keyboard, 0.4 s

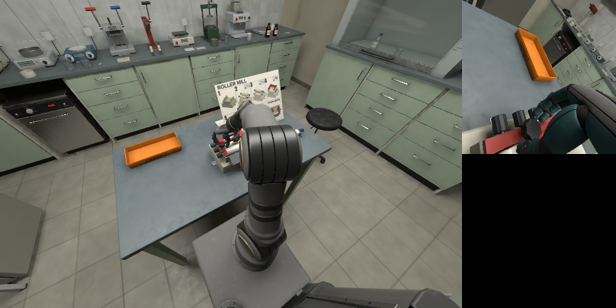R -41 500 484, 0 100 -1, -90 1 44, 38, tips 13 14 105, 17 65 105, 4 65 105. Base. Head -29 50. Camera 642, 0 76 65, 100 0 0

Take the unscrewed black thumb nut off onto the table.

> d1 e30
